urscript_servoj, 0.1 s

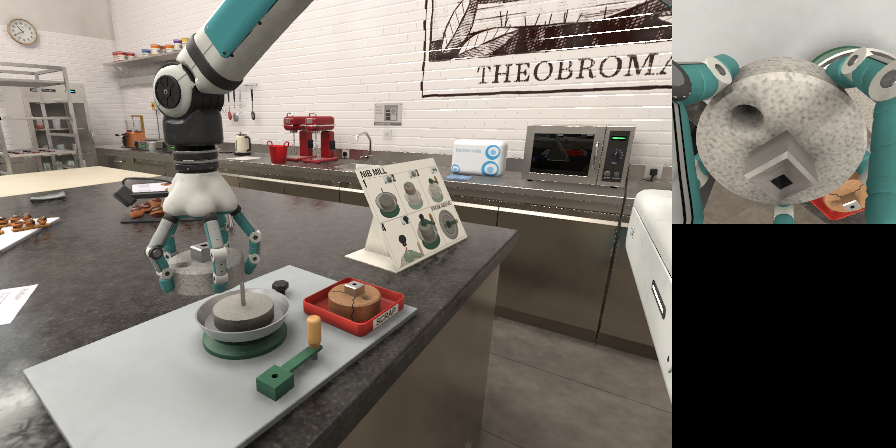R joints -9 45 82 0 53 108, 680 99 189, 0 0 -100, -15 -99 0, 101, tips 0 -62 146, 55 -18 146, 33 46 146, -34 46 146, -56 -18 146. Torso joints 867. Camera 229 457 411, 51 -82 -27, -85 -53 -1
servoj([-0.1568, 0.7887, 1.4284, -0.0020, 0.9207, 1.8774])
rq_move(92)
set_thumb([0.000, -0.062, 0.146])
set_index([0.055, -0.018, 0.146])
set_middle([0.033, 0.046, 0.146])
set_ring([-0.034, 0.046, 0.146])
set_little([-0.056, -0.018, 0.146])
set_torso([0.867])

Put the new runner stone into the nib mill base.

servoj([-0.1197, 0.7968, 1.4009, -0.0029, 0.9413, 1.8407])
rq_move(116)
set_thumb([0.000, -0.031, 0.141])
set_index([0.015, -0.005, 0.134])
set_middle([0.007, 0.013, 0.133])
set_ring([-0.007, 0.012, 0.133])
set_little([-0.014, -0.007, 0.134])
